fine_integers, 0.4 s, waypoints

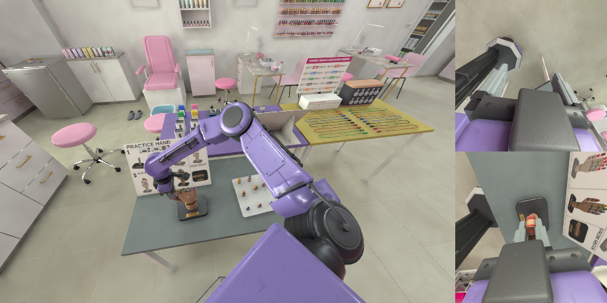R 542 -106 173, 0 0 -100, 87 -49 0, 20. L 298 439 370, 0 0 -100, 99 12 0, 94. Head -42 45. Camera 110 -54 800, 53 -47 -71, -67 -74 0
54191,-10603,17315,27137,15817,44,1976,29802,43936,36986,-20844,-23495,50,9400,-7327,7853

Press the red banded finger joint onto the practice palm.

54056,-10588,16007,27107,15792,-39,31,29856,43942,36961,-20854,-23484,57,9400,-7320,7856
